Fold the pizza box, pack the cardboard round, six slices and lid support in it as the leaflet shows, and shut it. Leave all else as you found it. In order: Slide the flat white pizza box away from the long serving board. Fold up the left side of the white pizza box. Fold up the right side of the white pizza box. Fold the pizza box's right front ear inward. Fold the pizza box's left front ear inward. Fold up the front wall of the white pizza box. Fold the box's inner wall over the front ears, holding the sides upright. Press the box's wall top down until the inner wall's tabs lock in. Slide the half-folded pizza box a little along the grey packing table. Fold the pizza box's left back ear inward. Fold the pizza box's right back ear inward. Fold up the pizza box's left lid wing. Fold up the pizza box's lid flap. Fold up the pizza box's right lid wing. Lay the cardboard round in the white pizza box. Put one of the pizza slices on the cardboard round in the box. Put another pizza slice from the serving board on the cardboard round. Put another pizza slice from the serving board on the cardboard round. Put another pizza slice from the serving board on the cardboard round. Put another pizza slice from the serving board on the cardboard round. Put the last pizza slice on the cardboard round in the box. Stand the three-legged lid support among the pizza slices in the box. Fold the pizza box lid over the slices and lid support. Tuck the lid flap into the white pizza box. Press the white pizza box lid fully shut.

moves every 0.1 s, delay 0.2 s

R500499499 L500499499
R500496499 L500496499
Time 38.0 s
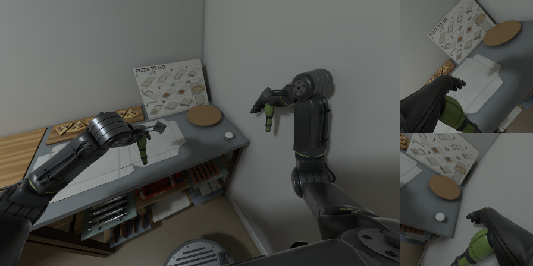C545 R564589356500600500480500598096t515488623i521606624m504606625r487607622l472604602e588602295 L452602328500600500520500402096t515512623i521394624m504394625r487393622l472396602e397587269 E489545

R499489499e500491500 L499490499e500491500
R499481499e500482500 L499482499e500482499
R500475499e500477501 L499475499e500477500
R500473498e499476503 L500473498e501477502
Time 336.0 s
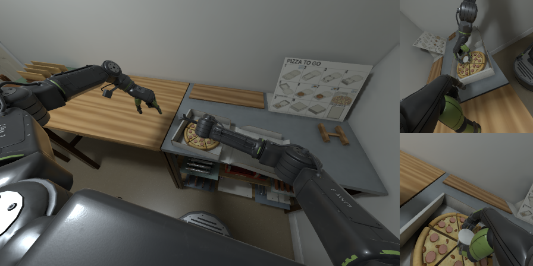C553 R507641360485597519536488592031t515524624i524570625m506570625r490541563l479539557e569589285 L442619369500600500400500501057t515502625i515404626m506456574r490460566l479461560e397555303 E517553

R501503499r500500501
Rt500499500
Rr500500502l500500502
hold
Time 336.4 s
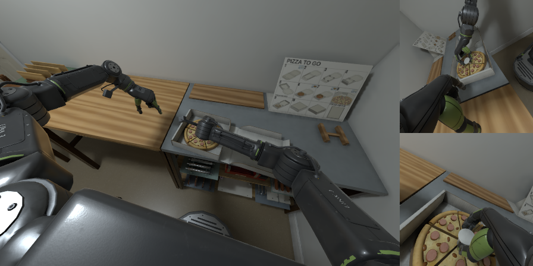C553 R507643360485597519536488592032t515524624i524570625m506571625r490541564l478539558e569590285 L442619369500600500400500501057t515502625i515404626m506456574r490460566l479461560e397555303 E517553

hold
hold
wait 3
Rt500491500i500509500m500509500
Rt500485500i500515500m500515500
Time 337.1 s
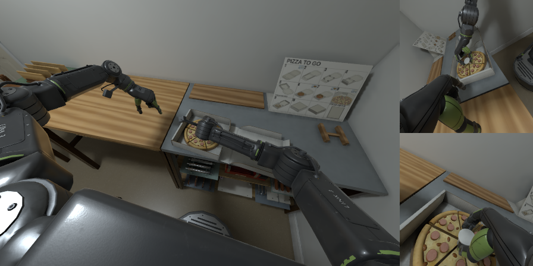C553 R507643360485597519536488592033t515523624i524570625m506571625r490541566l478539560e569590285 L442619369500600500400500501057t515502625i515404626m506456574r490460566l479461560e397555303 E517553

hold
Rm500507500
hold
hold
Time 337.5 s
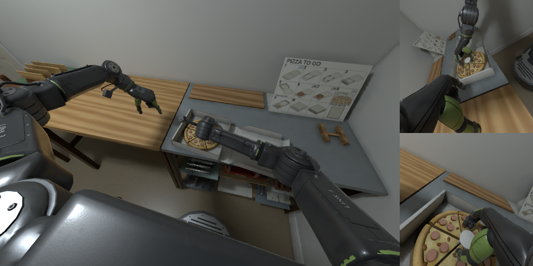C553 R507643360485597519536488592060t515510624i524584625m506585625r490541566l478539560e569590285 L442619369500600500400500501057t515502625i515404626m506456574r490460566l479461560e397555303 E517553

hold
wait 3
R501494499
R502478499500500499500
R505464498500498497500
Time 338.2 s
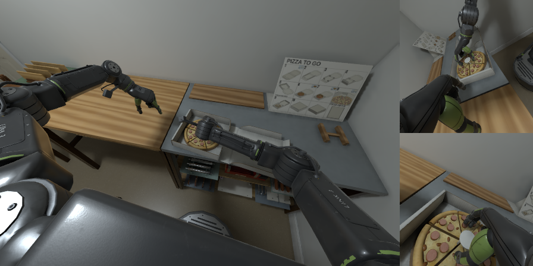C553 R507643360485597519536488592062t515508624i524585625m506585625r490541566l478539560e569589285 L442619369500600500400500501057t515502625i515404626m506456574r490460566l479461560e397555303 E517553

R511462494501496493500
R517467492501494488500e514479507
R519472491501493486500e514478507
R516477492501493488500e511482505
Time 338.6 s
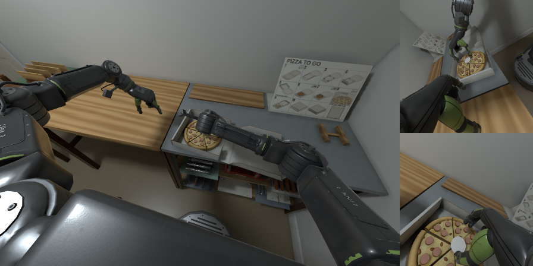C553 R511627358495598519529483594062t515508624i524585625m506585625r490541566l478539560e575582287 L442619369500600500400500501057t515502625i515404626m506456574r490460566l479461560e397555303 E517553

R509488494500496493500
hold
hold
hold
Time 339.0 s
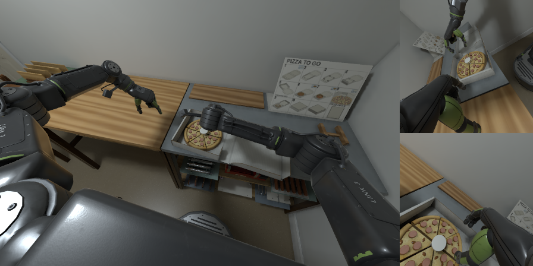C553 R516621357505598520521479595062t515508624i524585625m506585625r490541566l478539560e578578288 L442619369500600500400500501057t515502625i515404626m506456574r490460566l479461560e397555303 E517553

hold
hold
L502498498
hold
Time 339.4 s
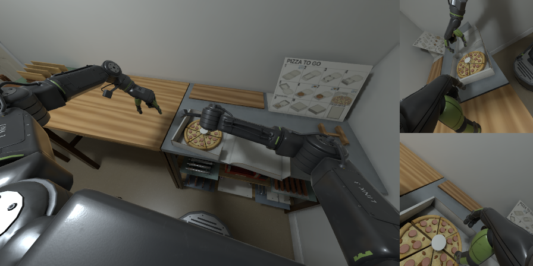C553 R516621357505598520521479595062t515508624i524585625m506585625r490541566l478539560e578577288 L442619369500600500400500501057t515502625i515404626m506456574r490460566l479461560e397555303 E517553

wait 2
Rt509504501i500506500m500502501
Rt536524498i501517498m500514501r500498509l501499503
Rt554548483i502541486m499538497r498512539l499503521
Rt546568465i503547477m498557483r493558553l491531543
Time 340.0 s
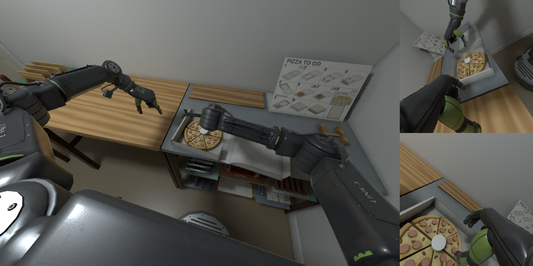C553 R516621357505598520521479595063t519510625i524588625m506587626r490540566l478539560e578577288 L442619369500600500400500501057t515502625i515404626m506456574r490460566l479461560e397555303 E517553

Rt511573454i502535478m498547481r492601524l480573530
Rt487554463i501518485m499530481r495588498l483577506
Rt487527480i500508492m499511490l488551486
Rt492508494i500503498m500501499l499514492 L501498498
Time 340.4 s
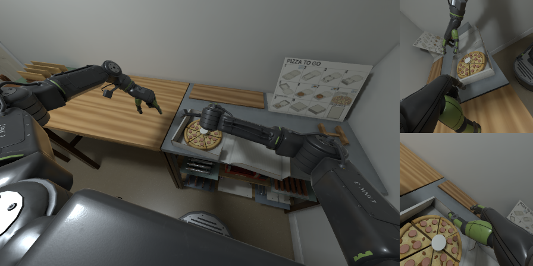C553 R516621357505598520521479595040t572585587i527637603m505644611r483614618l466586605e578577288 L442619369500600500400500501057t515502625i515404626m506456574r490460566l479461560e397555303 E517553

Rt495496507i501492508m500464520r501486509
Rt490488515i502483515m500411511r504435515l504472514
Rt482481518i502474519m501395468r506402483l513432501
Rt480483512i501478514m501428440r506418450l516424469
